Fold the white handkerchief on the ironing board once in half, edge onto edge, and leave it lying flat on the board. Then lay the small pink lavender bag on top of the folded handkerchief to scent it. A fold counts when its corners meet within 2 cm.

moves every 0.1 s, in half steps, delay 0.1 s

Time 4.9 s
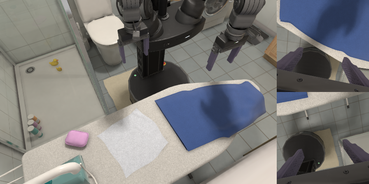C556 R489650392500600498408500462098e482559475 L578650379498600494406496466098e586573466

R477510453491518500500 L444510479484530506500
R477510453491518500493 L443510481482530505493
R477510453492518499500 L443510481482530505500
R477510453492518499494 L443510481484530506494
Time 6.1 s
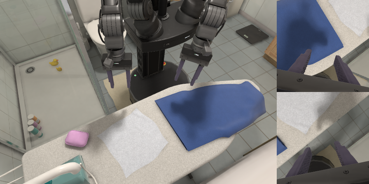C556 R473659359498598482400499503058e474563451 L539659364473591468409486538058e585576463

R477510453491518500500 L440508482483530508500
R477510453491516500493 L445510482482530505493
R476510452491516500500 L442510483482530505500
R477512453492518499496 L442510483484530506495
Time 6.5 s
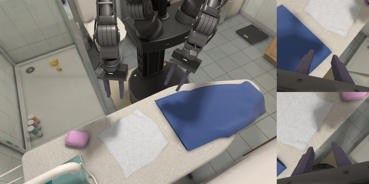C556 R468661347495597477401499516044e471567443 L526661359461585465421489560044e585581458

R476512450492518499500 L438512483484530506500
R473514444491518500495 L434514481483528508496
R470516440491518500500 L428516479482530507500
R471518439491518500496 L427518478482530505495
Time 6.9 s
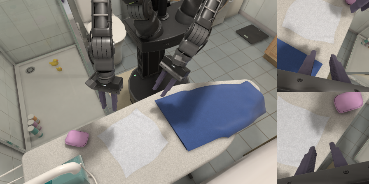C556 R461665335492596472405501530035e468572434 L511665354449579465437494577035e584590451

R471518439491518500500 L426518480484530506500
R470520440491518500497 L426518480484530506500
R475516447491514500500 L436516482484524506500
R479512458494512499500 L448512488487520505500
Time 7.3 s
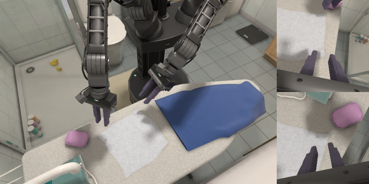C556 R455670321489594468409503542028e467580424 L495669349440573469455502590030e577604443

R486506476496508500500e491522481 L469506495492512503500
L489502500497504503497
R499496502 L499496502499502502497
L504496502500500500497
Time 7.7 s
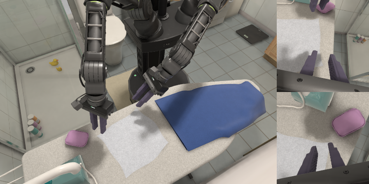C556 R453671318488594467411504545028e466583421 L491670348436571470461504592030e575608441

L501498503
hold
hold
hold
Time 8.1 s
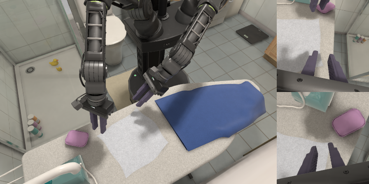C556 R453671318488594467411504545028e466583421 L491670348437571470461504592027e575608442

hold
hold
R502496505 L504496506
R502494505
